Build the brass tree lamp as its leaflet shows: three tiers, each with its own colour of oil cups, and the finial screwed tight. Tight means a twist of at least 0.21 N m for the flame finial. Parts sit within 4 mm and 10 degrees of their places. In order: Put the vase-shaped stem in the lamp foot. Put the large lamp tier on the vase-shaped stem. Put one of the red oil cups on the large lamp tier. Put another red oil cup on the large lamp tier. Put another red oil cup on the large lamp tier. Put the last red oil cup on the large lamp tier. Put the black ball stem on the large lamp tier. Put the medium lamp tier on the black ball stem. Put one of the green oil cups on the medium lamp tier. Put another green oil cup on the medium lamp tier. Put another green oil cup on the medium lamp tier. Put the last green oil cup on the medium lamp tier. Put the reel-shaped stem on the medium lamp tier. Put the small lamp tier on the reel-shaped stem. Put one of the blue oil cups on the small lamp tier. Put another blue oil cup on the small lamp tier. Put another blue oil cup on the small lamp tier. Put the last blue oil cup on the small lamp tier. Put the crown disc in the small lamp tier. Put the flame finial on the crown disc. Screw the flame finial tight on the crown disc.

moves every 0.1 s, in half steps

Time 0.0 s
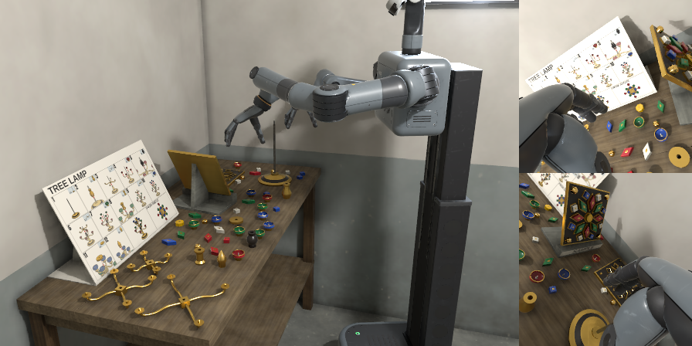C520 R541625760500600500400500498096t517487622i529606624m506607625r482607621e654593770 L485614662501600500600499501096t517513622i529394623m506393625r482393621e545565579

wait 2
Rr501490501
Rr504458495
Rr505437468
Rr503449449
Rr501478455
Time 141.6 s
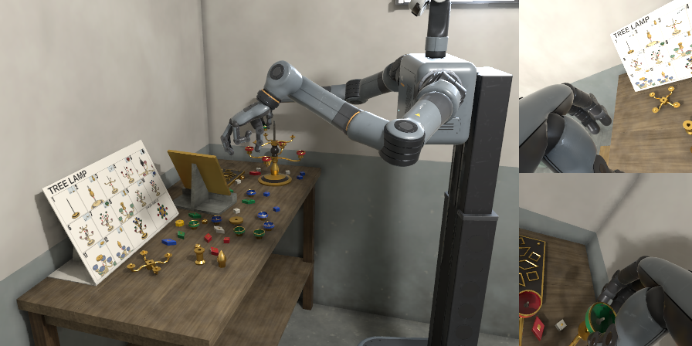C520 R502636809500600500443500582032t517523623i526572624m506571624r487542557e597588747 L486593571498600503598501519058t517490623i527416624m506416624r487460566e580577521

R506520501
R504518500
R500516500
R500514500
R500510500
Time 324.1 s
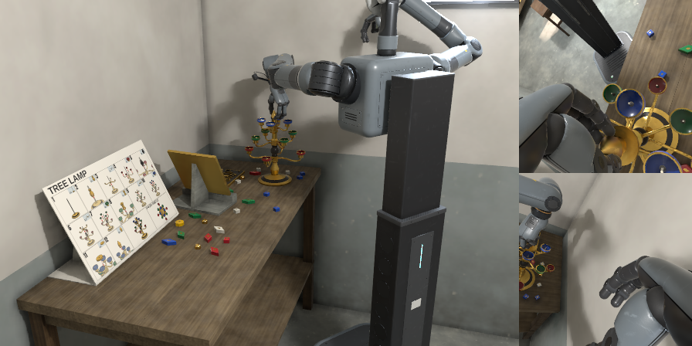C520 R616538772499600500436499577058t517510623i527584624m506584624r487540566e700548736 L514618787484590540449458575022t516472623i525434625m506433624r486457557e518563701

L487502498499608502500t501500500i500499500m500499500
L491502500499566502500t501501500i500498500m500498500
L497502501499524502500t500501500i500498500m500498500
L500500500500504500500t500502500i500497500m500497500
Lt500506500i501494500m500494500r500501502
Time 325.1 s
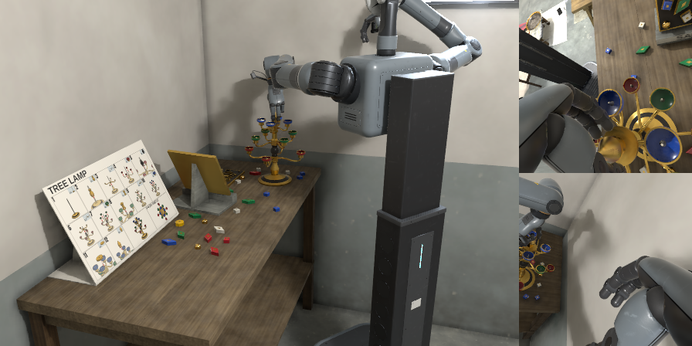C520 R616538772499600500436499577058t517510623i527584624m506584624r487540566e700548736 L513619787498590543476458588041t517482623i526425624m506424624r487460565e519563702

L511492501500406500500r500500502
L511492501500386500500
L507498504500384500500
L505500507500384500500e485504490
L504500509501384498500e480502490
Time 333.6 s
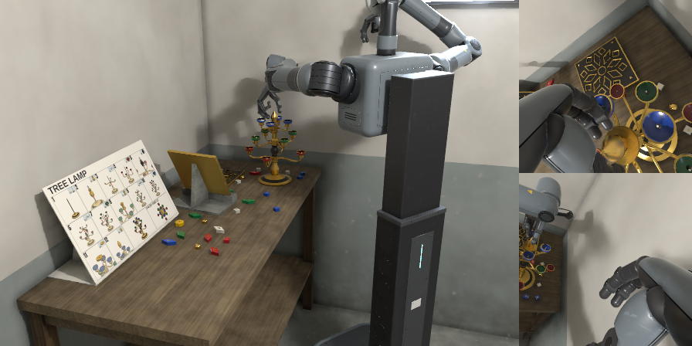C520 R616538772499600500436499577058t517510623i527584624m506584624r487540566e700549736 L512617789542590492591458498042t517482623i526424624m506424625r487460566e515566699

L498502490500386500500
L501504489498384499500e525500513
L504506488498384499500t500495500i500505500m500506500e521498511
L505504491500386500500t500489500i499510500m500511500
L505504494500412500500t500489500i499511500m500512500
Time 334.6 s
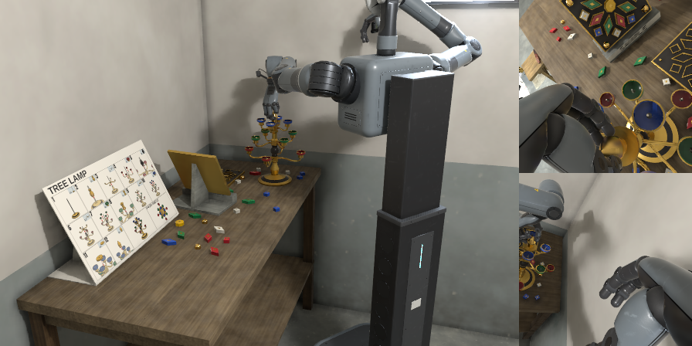C520 R616538772499600500436499577058t517510623i527584624m506584624r487540566e700549736 L513619787524591535537458583022t517473623i525434624m506434625r487460564e522567702

L499500502500508500500t502484496r500500497
L495500504501548498500t502484496r500500497
L492502507501592498500i499507498m500510496r500500497
L493502510501612498500r500500497
L495502511501616498500r500500497e477496488
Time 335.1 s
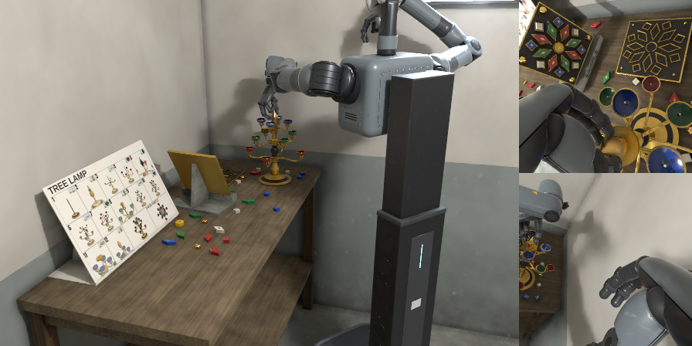C520 R616538772499600500436499577058t517510623i527584624m506584624r487540566e700549736 L512619788542590511581458541022t517472623i525434624m506434625r487460560e520567702

L499502511501616498500e476492490
L502500510502614501500
L503500511502616501500t500484495r500499499
L505500507500616500500
L508500506501616498500
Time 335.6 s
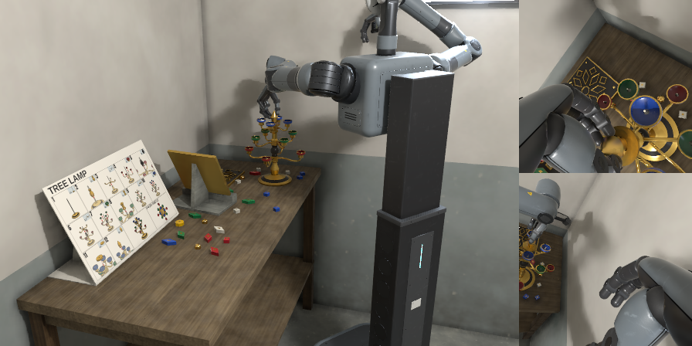C520 R616538772499600500436499577058t517510623i527584624m506584624r487540566e700549736 L513619789529590468574458448022t517472623i525434624m506434625r487459558e515566699

L509502505501616498500r500499499
L508502502501614498500e486496493
L509500500500616500500e489494495
L508500497500616500500e491496495
L507502495498616499500
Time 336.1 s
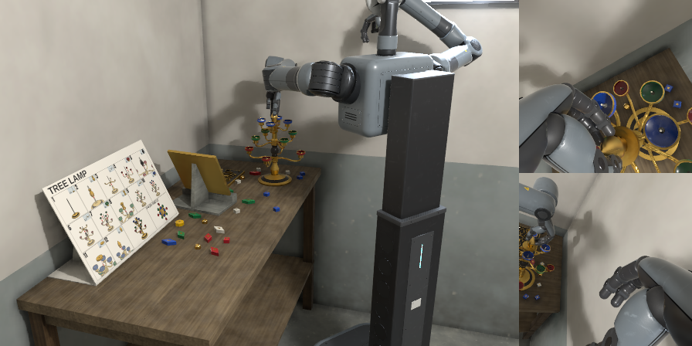C520 R616538772499600500436499577058t517510623i527584624m506584624r487540566e700549736 L514619789485590459488457410022t517472623i525434624m506434625r487458557e512565698

L506502492498616499500
L505502491498614499500
L501502489498614499500
L499502488498616499500
L497502487498616499500
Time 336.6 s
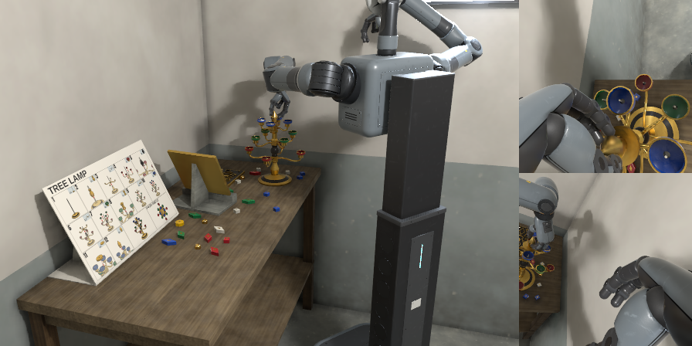C520 R616538772499600500436499577058t517510623i527584624m506584624r487540566e700549736 L515619788457590495415457470022t517472623i525434624m506434625r487458557e513565698

L495502488498614499500
L492502489497616501500e519488512
L489502490497616501500e521486511
L488502492497616501500e521490511
L488502494499616502500t499488497i500506499m500508497r500499500e515492510
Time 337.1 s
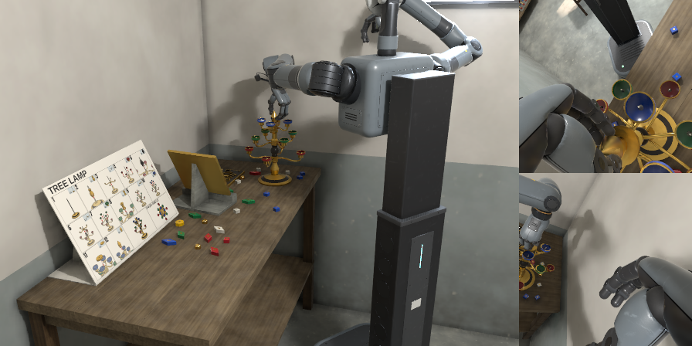C520 R616538772499600500436499577058t517510623i527584624m506584624r487540566e700549736 L514619787475590536434457561022t517472623i525434624m506434625r487458557e517563701

L487502495499616502500t500496499i500502500m500503499
L487502498499606502500t500501500i500499500m500499500r500501500
L491502500499566502500t501501500i500499500m500499500r500501500
L496502500499524502500t501502500i500498500m500498500
Lt500502500i500498500m500497500
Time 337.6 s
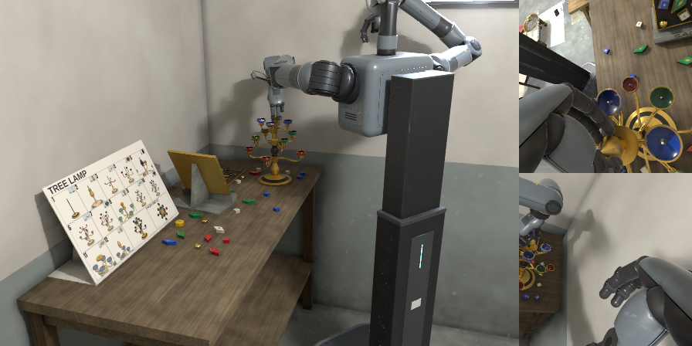C520 R616538772499600500436499577058t517510623i527584624m506584624r487540566e700549736 L513619787501590544483457589026t517475623i525432624m506432625r487458557e518562702

Lt500506500i501494500m500492500r500500502
Lt500507500i501493500m500491499r500501505
Li500495501m500495500r500501505
Lr500501506
L502500501500492500500r500500505
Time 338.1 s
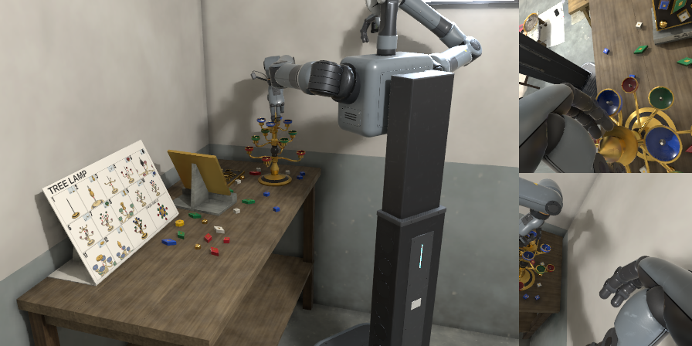C520 R616538772499600500436499577058t517510623i527584624m506584624r487540566e700549736 L513619787500590543482457589041t517481623i526425625m506424625r487460564e519562702

L504494502498450499500t499501501r500500504
L508490502498406499500
L510492503498388499500e491496495
L509498505500386500500
L505498507500384500500
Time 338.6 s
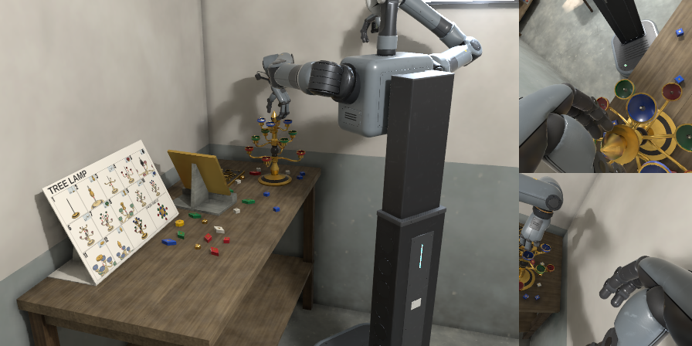C520 R616538772499600500436499577058t517510623i527584624m506584624r487540566e700549736 L514618788466590526419458541042t516482624i526425625m506424625r487460566e518562701

L505500507500384500500
L503498508500384500500
L502500510503384499500e473502486
L499500511503384499500
L495498509501386498500
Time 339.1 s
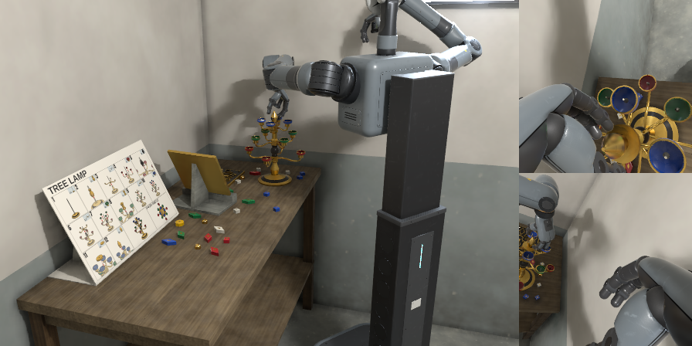C520 R616538772499600500436499577058t517510623i527584624m506584624r487540566e700549736 L514618789461590482426458447042t516482624i526425625m506424625r487460566e513564698

L496500507500386500500
L495500506500384500500
L493500505502384501500e491498495
L489500503502384501500e495498497
L490500502503386499500e499498502
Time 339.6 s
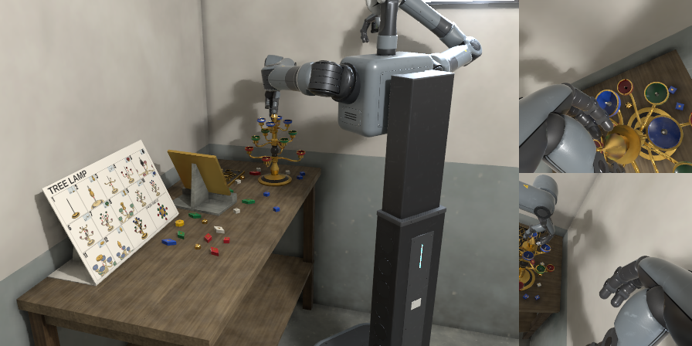C520 R616538772499600500436499577058t517510623i527584624m506584624r487540566e700549736 L513618789497590457513458410042t516482624i526425625m506424625r487460566e511564697

L491502500501386498500e505500503
L492500498500384500500
L491500495500384500500
L492498494500384500500
L496500491500384500500
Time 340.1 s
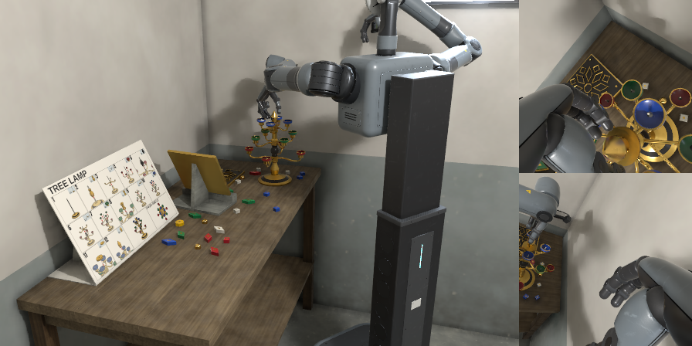C520 R616538772499600500436499577058t517510623i527584624m506584624r487540566e700549736 L512618789537590478585458470042t516482624i526425625m506424625r487460566e514565699

L498500490499384502500e521498511
L497500489499384502500e521496511
L501502489500386500500e520500513
L503504490500386500500t500497500i500504500m500503500
L505506491498384499500t500491500i499510500m500509500
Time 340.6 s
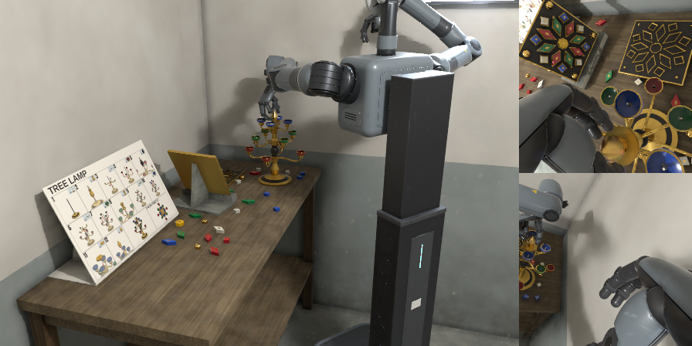C520 R616538772499600500436499577058t517510623i527584624m506584624r487540566e700549736 L512618788536590523566458562038t516481624i526427625m506426625r487460566e519566701

L505506491498392499500t500487500i499512500m500513500
L505504494500434500500i499507500m500508500
L502502496500478500500t500496499i500502499m500501499
Lt501494498i500506498m500503498
Lt502487496i499509497m500507497r500500497
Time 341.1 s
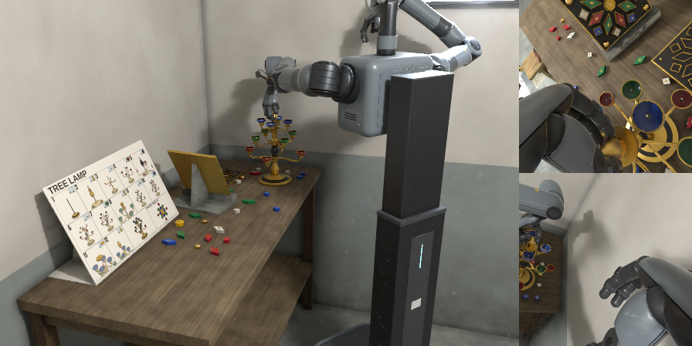C520 R616538772499600500436499577058t517510623i527584624m506584624r487540566e700549736 L512619787525590535536458583023t516474624i525435625m506434624r487460566e522567702

L500500500500508500500t502481494i499511497m500509497
L498500504500548500500r500500497
L495500506500592500500i499511497r500500497
L495500509502614501500r500500497e475496492
L497500510502618501500r500500497e471496490
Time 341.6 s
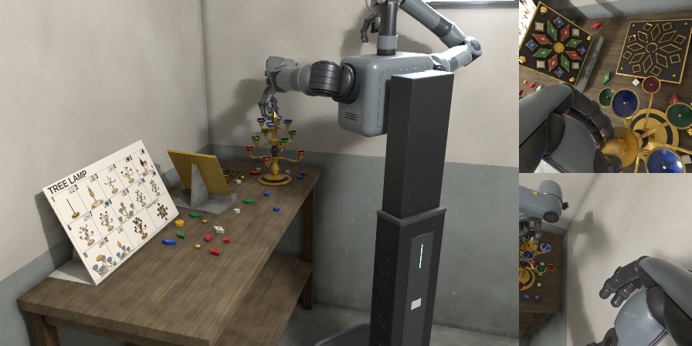C520 R616538772499600500436499577058t517510623i527584624m506584624r487540566e700549736 L512619788541591511581458542022t517473623i525435625m506434624r487460561e520566702

L500500509500616500500e475494487
L503500508500616500500r500499497
L505500507501616498500
L506500505501616498500
L509500505501616498500r500499498
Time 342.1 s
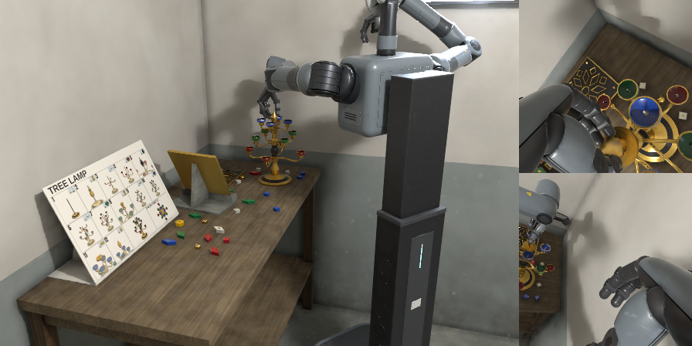C520 R616538772499600500436499577058t517510623i527584624m506584624r487540566e700549736 L513619789529590469574458448022t517473623i525435625m506434625r487459558e514565699

L508500502500618500500
L509500500501616498500e483496489
L508500497501616498500e485494494
L509500496501616498500
L507500495500614500500
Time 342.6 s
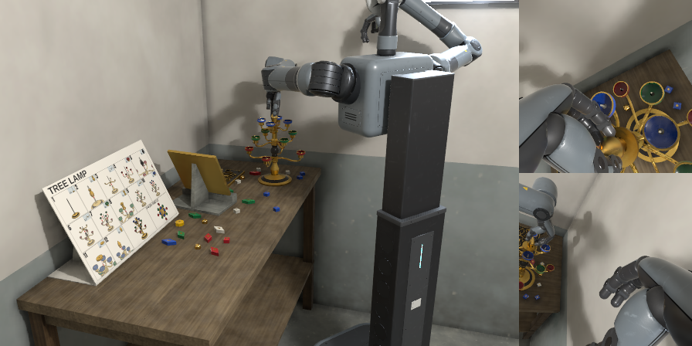C520 R616538772499600500436499577058t517510623i527584624m506584624r487540566e700549736 L514619789486591460488458410022t517473623i525435625m506434625r486458556e511565697

L505500491498616499500
L503500490498616499500
L501502489498616499500
L499502488500616500500
L497502489500616500500e513492509
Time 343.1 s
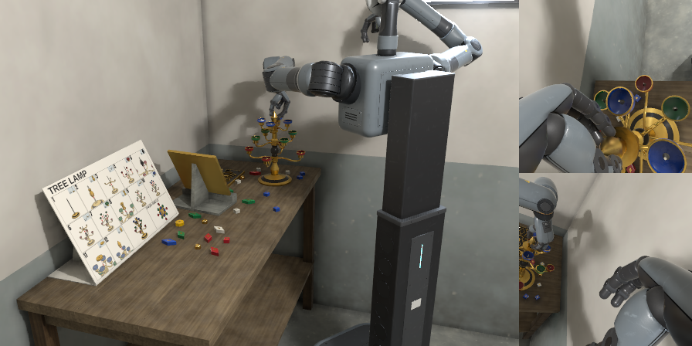C520 R616538772499600500436499577058t517510623i527584624m506584624r487540566e700549736 L515619788458591495415458469022t517473623i525435625m506434625r486458556e512565698

L494502490497616501500e521484511
L491502491497616501500
L490502493497616501500
L489502495499616502500
L488502494500616500500t500487497i499509498m500507498
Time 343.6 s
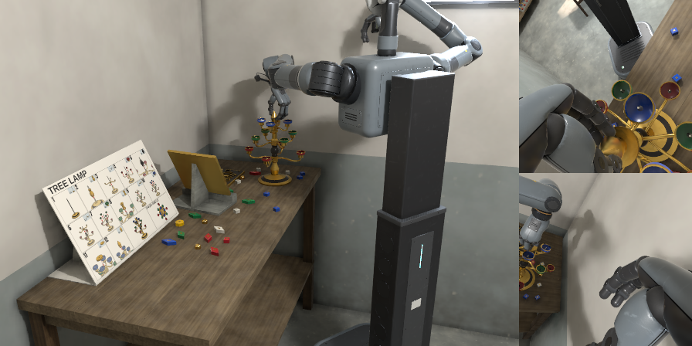C520 R616538772499600500436499577058t517510623i527584624m506584624r487540566e700549736 L514619787475590535433458561022t517473623i525435625m506434625r486458556e518563701

L487502498499616502500t500496499i500503499m500502499
L488502501499608502500t501500500i500499500m500499500
L493502501499568502500t501501500i500499500m500499500
Lt500502500i500498500m500498500
Lt500502500i500498500m500497500
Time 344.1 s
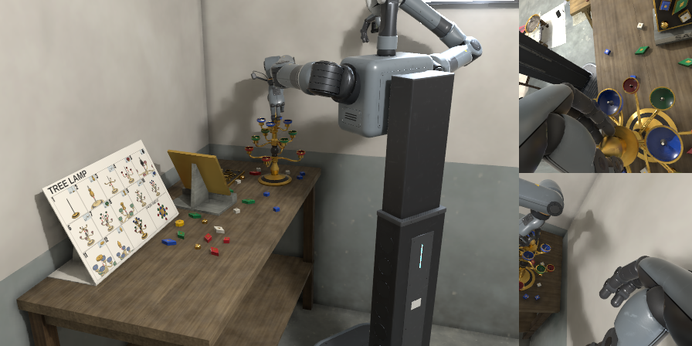C520 R616538772499600500436499577058t517510623i527584624m506584624r487540566e700549736 L513619787500591542482458589027t517475623i525432625m506432625r486458556e520563702

L500502500500500500500t499506500i501493500m500493500r500501502
Lt499507500i501491499m500492500r500501505
Li501494500m500495500r500500506
Li500498500r500501506
L500498500500492500500r500501505
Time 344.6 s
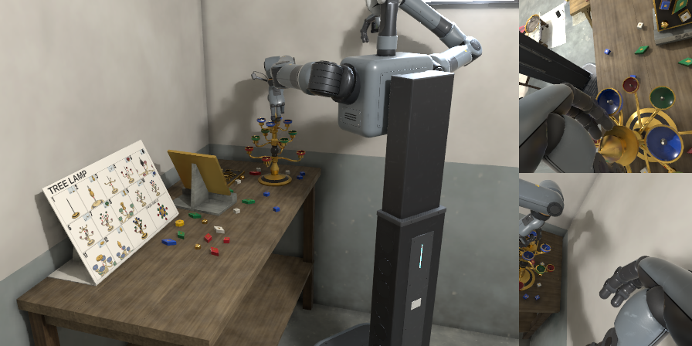C520 R616538772499600500436499577058t517510623i527584624m506584624r487540566e700549736 L513620787500591542482458589041t516482623i526424625m506425625r487459563e520563702

L503492499500452500500r500501504e493492496
L506486501502408501500e481492493
L505488503500388500500e483498489
L507496504501384498500e480506490
L508500506501384498500e480506492
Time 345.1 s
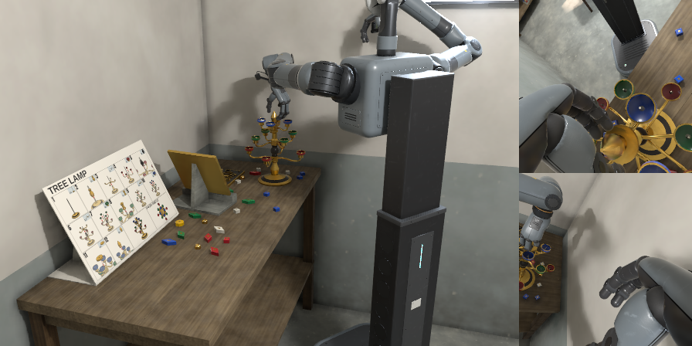C520 R616538772499600500436499577058t517510623i527584624m506584624r487540566e700549736 L514618787467590527419458541041t516482623i526424625m506425625r487460566e517562701

L505500507500384500500
L503500508500384500500
L502500510500384500500
L499500511501386498500
L495498509503386499500e480500490
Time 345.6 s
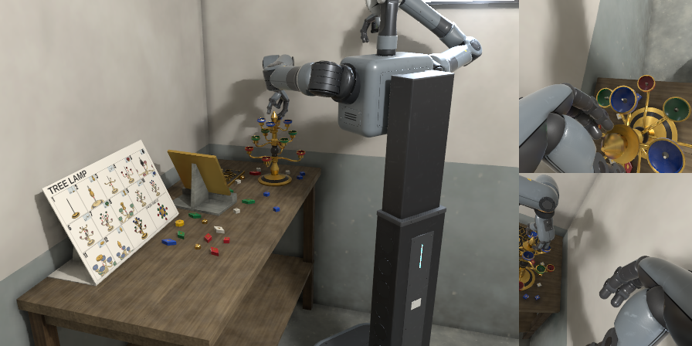C520 R616538772499600500436499577058t517510623i527584624m506584624r487540566e700549736 L514618789461590483426458448041t516482623i526424625m506425625r487460566e513564699

L494498508502386501500e484496492
L493500505500384500500e491500495
L493500505500384500500e497502496
L493500505502384501500e498500499
L492500503502384501500e502502501
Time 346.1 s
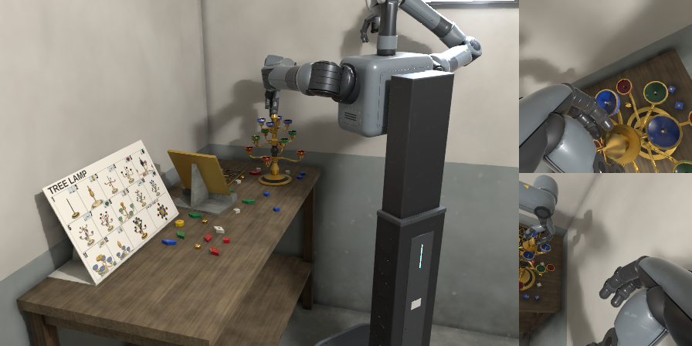C520 R616538772499600500436499577058t517510623i527584624m506584624r487540566e700549736 L513618789497590457512458410041t516482623i526424625m506425625r487460566e511564698

L491500500500384500500
L490500497500384500500
L491500495502386501500e508498506
L493500492502386501500e507496508
L494500490500384500500
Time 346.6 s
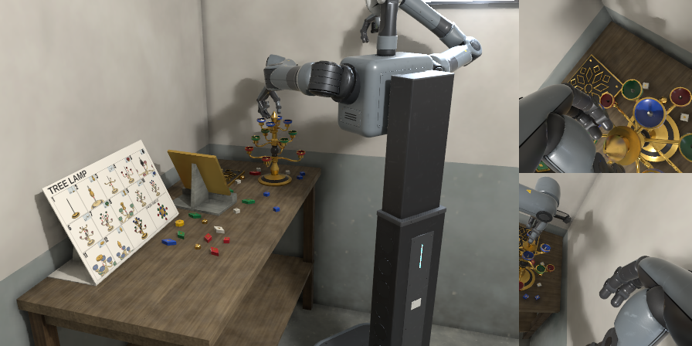C520 R616538772499600500436499577058t517510623i527584624m506584624r487540566e700549736 L512618789536590478585458469041t516482623i526424625m506425625r487460566e513564699

L496500491500384500500
L498500490500384500500
L501502489500384500500
L501506489500386500500t500497500i500503500m500503500e519500512
L505508491498386499500t500492500i499509500m500509500
